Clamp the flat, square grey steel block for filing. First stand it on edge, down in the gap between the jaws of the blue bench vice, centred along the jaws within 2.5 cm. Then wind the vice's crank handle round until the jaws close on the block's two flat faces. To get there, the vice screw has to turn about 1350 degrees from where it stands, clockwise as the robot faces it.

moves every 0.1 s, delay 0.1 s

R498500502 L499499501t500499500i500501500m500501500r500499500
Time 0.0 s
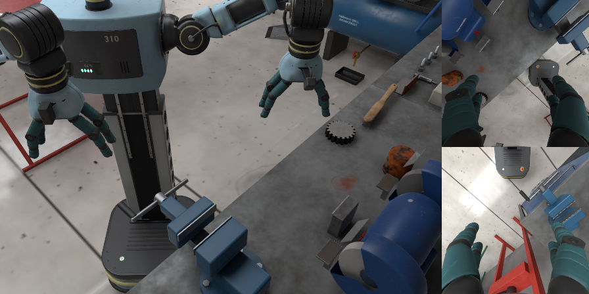C543 R432619380501600500600499504112t519434631i519566631m481566631r481434631e376595424 L540627419500600500400500496112t519566631i519434631m481434631r481566631e541589494

L501502500500502500500t500495500i500505500m500505500r500495500
L505506498500504500500t500494500i500506500m500506500r500494500
L512515495500509500500t500493501i500506501m500506501r500494501
R499499501 L520525492500514500500t500491502i500515503m500515503r500485503
L527533489500518500500t500495500i500505500m500505500r500495500
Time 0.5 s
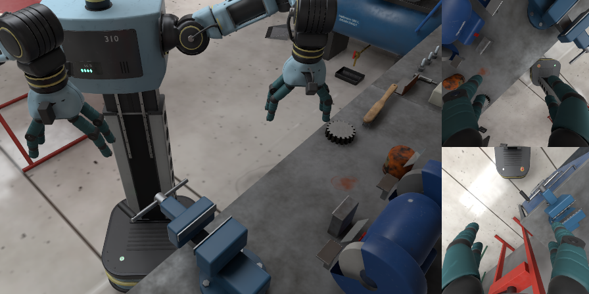C543 R432619380501600500600499504112t519434631i519566631m481566631r481434631e376595424 L543631417500600500400500505098t519557632i519443632m481443632r481557632e542592492

L530536487499521499500t500491499i500508499m500508499r500492499
L531536486499522499500t500492499i500506498m500506498r500494498
L531536485499523499500t500490499i500508499m500508499r500492499
L532536485499523499500t500489499i500510499m500510499r500490499
L534537484499522499500t500489500i500511500m500511500r500489500
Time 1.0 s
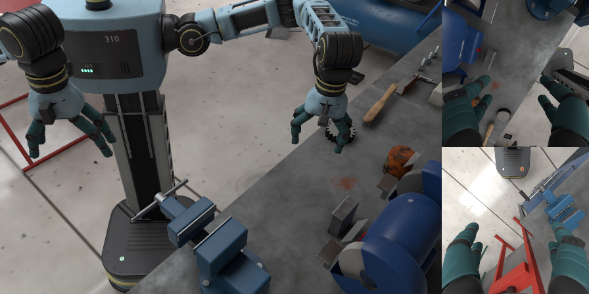C543 R432619380501600500600499504112t519434631i519566631m481566631r481434631e376595424 L557647411499600500407499536071t519543631i519455631m481455631r481545631e545599486

L534538485499522499500t500494500i500512500m500512500r500488500
L533540485499521499500t500495500i500505500m500505500r500495500
L530542486499518499500t500496500i500505500m500505500r500495500
L527544487499514499500t500494499i500508499m500508499r500492499
L524545489499511499500t500486497i500522495m500522495r500478495
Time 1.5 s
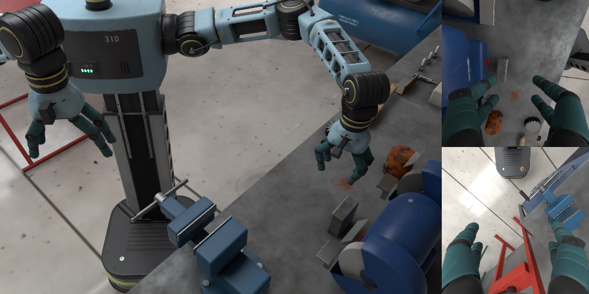C543 R432619380501600500600499504112t519434631i519566631m481566631r481434631e376595424 L571664404499600501420499561050t519533631i519467631m481467631r481533631e544601476

L521545490499508498500t500495500i500508499m500508499r500492499
L517538493498506498500t500504501i500495501m500495501r500505501
L512529495498504499500
L507517497
hold
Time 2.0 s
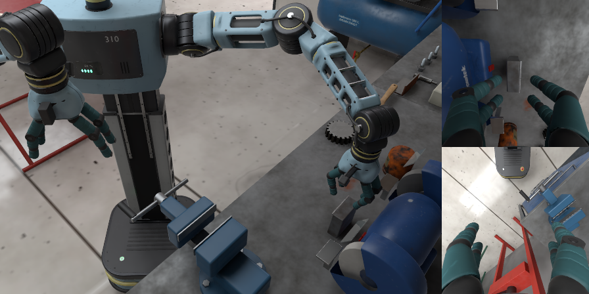C543 R432619380501600500600499504112t519434631i519566631m481566631r481434631e376595424 L578680401499600500426499567047t519532631i519469631m481469631r481531631e542605467

hold
L498499501
hold
hold
L499502501
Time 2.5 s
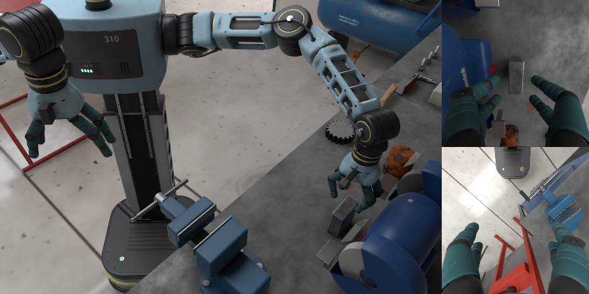C543 R432619380501600500600499504112t519434631i519566631m481566631r481434631e376595424 L578680401500600499426500567048t519532631i519468631m481468631r481532631e542606466

L499507501t500499500
L499514501500501499500
L498521501i500501500m500501500r500499500
L498522501t500497500i500505500m500505500r500495500
L498520501t500492499i500513498m500513498r500487498
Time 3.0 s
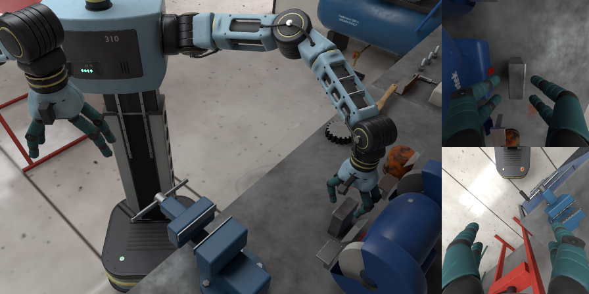C543 R432619380501600500600499504112t519434631i519566631m481566631r481434631e376595424 L578687400500600500427501568046t519531631i519469631m481469631r481531631e542608464

L499515502500500500500t500496499i500506499m500506499r500494499
L499510501t500502500i500497500m500497500r500503500
L499506502t500504501
hold
hold
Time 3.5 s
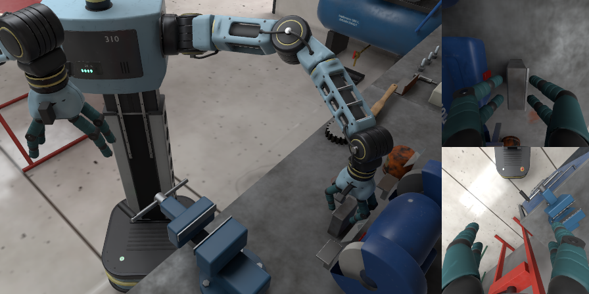C543 R432619380501600500600499504112t519434631i519566631m481566631r481434631e376595424 L579692400500600500427500568043t519530631i519471631m481471631r481529631e541609462

Lt500499500i500501500m500501500r500499500
Lt500497500i500505500m500505500r500495500
L498498501t500491498i500513497m500513497r500487497
Lt500495499i500506499m500506499r500494499
Lt500500501i500500501m500500501r500500501
Lt500497501i500502501m500502501r500503501
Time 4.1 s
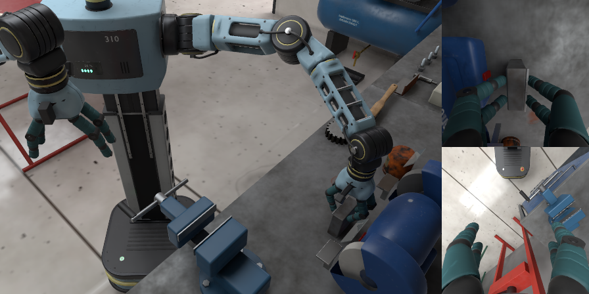C543 R432619380501600500600499504112t519434631i519566631m481566631r481434631e376595424 L579692400500600500427500568031t519524630i519478630m481478630r481524630e541609462

hold
Lt500495500
Lt500501500i500501501m500501501
Lt500488496i500516495m500516495r500482495
Lt500477490i500531485m500531485r500467486
Lt500470485i500540475m500540475r500460477
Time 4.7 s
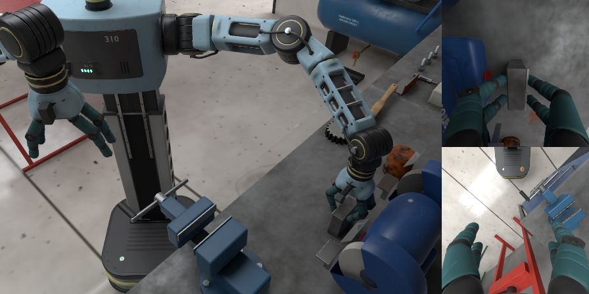C543 R432619380501600500600499504112t519434631i519566631m481566631r481434631e376595424 L579692400500600500427500568025t519522631i519481631m481481631r481522630e541609462

Lt500472486r500462478
hold
hold
L498497503
L497496503
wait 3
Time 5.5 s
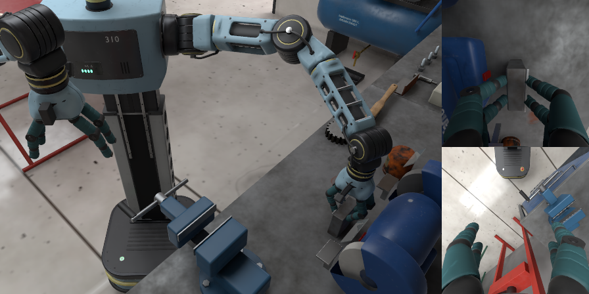C543 R433619380501600500600499504112t519434631i519566631m481566631r481434631e376595424 L578692400501600500427500568023t519520630i519481631m481481630r481521630e542609463

R497501503t500501500i500499500m500499500r500501500
R498505504498499498500t500505500i500495500m500495500r500505500 L498492503
R498512506497497495500t500511500i500490500m500490500r500510500e481506494 L498486502
R498522509495494491500t500511500i500489500m500489500r500511500e463509492 L496475501
R496533513493491487500t500506501i500490502m500490502r500510502e450515491 L492465500
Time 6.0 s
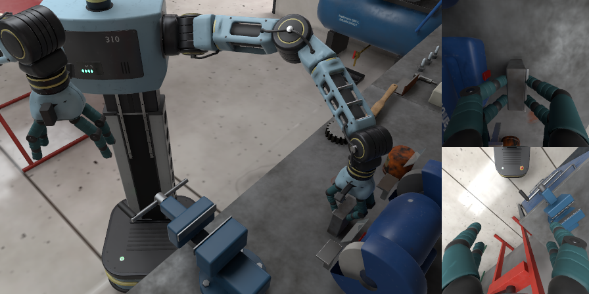C543 R433622381503600498600497506100t519443631i519559632m481559632r481441632e369596422 L579690400500600500427500568023t519520630i519481631m481481631r481521630e542608464

R494541515491489485500t500503500i500498500m500498500r500502500 L485453497
R494546517491488483500t500510499i500490499m500490499r500510499 L477447496
R495548517491488482500i500492499m500492499r500508499 L469445494
R496549517491487482500t500510499i500491499m500491499r500509499 L462446493
R497549517490487482500t500512500i500490499m500490499r500510499 L455452492
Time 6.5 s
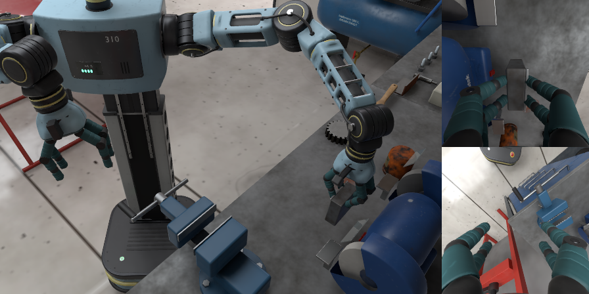C543 R432639386526596487595477523075t519455631i519546631m481546631r481454631e346609420 L571672398501600499427501568023t519520630i519481631m481481631r481521630e542600469

R497549516490487482500t500512501i500489500m500489500r500511500 L449458490
R498548516490488482500t500505500i500488500m500488500r500512500 L442465487
R498548516490488482500t500504500i500495500m500495500r500505500 L438469485
R499548516490488482500i500495500m500495500r500505500 L436472484
R499549517490487482500t500508499i500491499m500491499r500509499 L435474484
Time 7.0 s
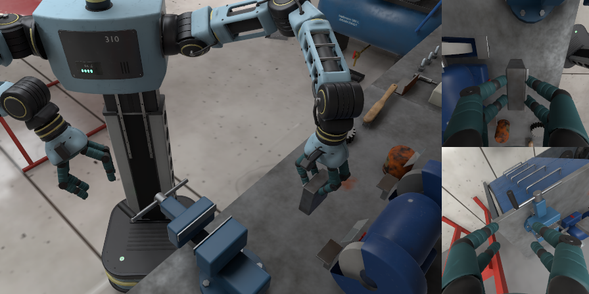C543 R432660392552583481580460544051t519467631i519534631m481534631r481466631e329626426 L549657392501600500427501568023t519520630i519481631m481481631r481521630e538591468

R498548516490488483500t500501500i500499500m500499500r500501500 L436477484
R498546514490488484500i500501500m500501500r500499500 L436482483
R497536511492491487500i500502500m500502500r500498500 L436488484t500474488i500539475m500539475r500463479
R497526508494494491500e490515513 L436494484
R498514506497497495500 L437498486e479493475
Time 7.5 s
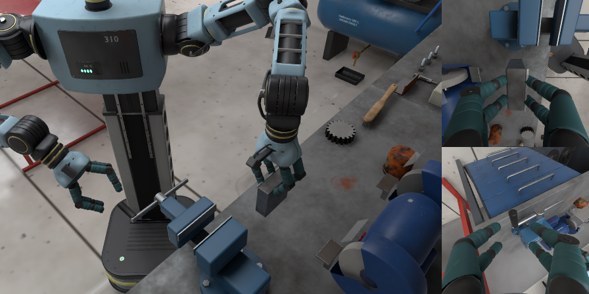C543 R433678397573566481561450562046t519469631i519531631m481531631r481469631e320639434 L523650385501600500427501568023t519520630i519481631m481481630r481521630e529583460

L438500486e483502473
L439502487e486509473
L443501487e484508473
L453501490e485508477
L465499493e489508482
